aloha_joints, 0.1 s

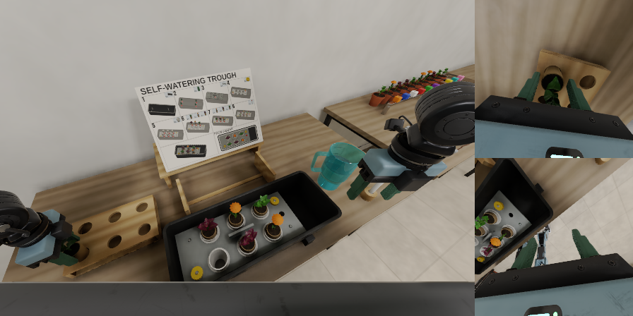R joints 117 70 -94 130 98 -93 60, 350 -303 1073, 1 0 -100, 0 -100 0, 69. L joints 94 95 -104 126 -105 70 -27, 282 450 899, 0 0 -100, 88 48 0, 54. Torso joints 487. Base. Head 0 46. Camera 134 0 1412, 70 0 -72, 0 -100 0
[1.645, 1.653, -1.822, 2.206, -1.830, 1.220, -0.477, 0.49, 2.045, 1.218, -1.634, 2.262, 1.714, -1.627, 1.049, 0.63, 0.487, 0.000, 0.000, 0.000, -0.001, 0.799]

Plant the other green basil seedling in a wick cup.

[1.645, 1.653, -1.822, 2.206, -1.830, 1.220, -0.477, 0.43, 2.045, 1.218, -1.634, 2.262, 1.714, -1.627, 1.048, 0.63, 0.487, 0.000, 0.000, 0.000, -0.001, 0.799]
